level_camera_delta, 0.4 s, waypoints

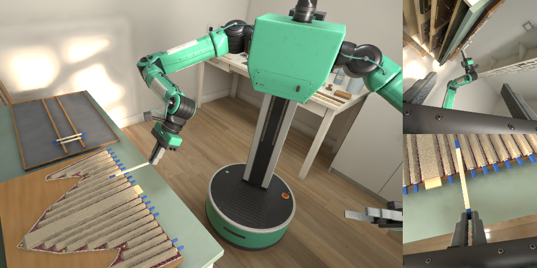R -119 546 605, -41 87 -28, -57 0 82, 7. L 466 501 391, -97 8 21, -19 -82 -54, 110. Base. Camera 628, 5 57 82, 100 -8 0

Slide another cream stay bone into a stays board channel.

R622505406500502501493 L500500500 B500500500
